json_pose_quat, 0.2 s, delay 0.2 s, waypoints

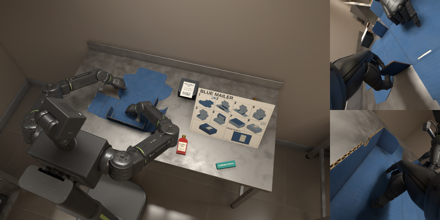R 487 -7 12, 1 2 -100, 10 99 2, 59, tips 12 -11 102, 13 83 105, 5 36 62, -8 34 55, -18 33 50. L 623 132 56, 26 5 -97, -22 98 0, 9, tips 14 -22 91, 15 -51 92, 6 -36 57, -8 -34 55, -18 -33 50. Base. Camera -162 -494 1444, 46 19 -87, 37 -93 0
{"right": {"position": [0.487, -0.007, 0.012], "rotation": [0.006, 0.052, 0.999, 0.011], "gripper": 0.059, "thumb": [0.012, -0.011, 0.102], "index": [0.013, 0.083, 0.105], "middle": [0.005, 0.036, 0.062], "ring": [-0.008, 0.034, 0.055], "little": [-0.018, 0.033, 0.050]}, "left": {"position": [0.623, 0.132, 0.056], "rotation": [0.131, -0.108, 0.985, 0.013], "gripper": 0.009, "thumb": [0.014, -0.022, 0.091], "index": [0.015, -0.051, 0.092], "middle": [0.006, -0.036, 0.057], "ring": [-0.008, -0.034, 0.055], "little": [-0.018, -0.033, 0.050]}, "base": [0.000, 0.000, 0.000]}

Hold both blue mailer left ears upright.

{"right": {"position": [0.484, -0.008, -0.003], "rotation": [-0.003, 0.050, 0.999, 0.000], "gripper": 0.042, "thumb": [0.016, -0.007, 0.102], "index": [0.016, 0.076, 0.106], "little": [-0.018, 0.033, 0.049]}, "left": {"position": [0.622, 0.133, 0.047], "rotation": [0.128, -0.106, 0.986, 0.014], "gripper": 0.000, "thumb": [0.014, -0.029, 0.091], "index": [0.016, -0.043, 0.091], "middle": [0.005, -0.037, 0.063], "little": [-0.018, -0.033, 0.049]}}
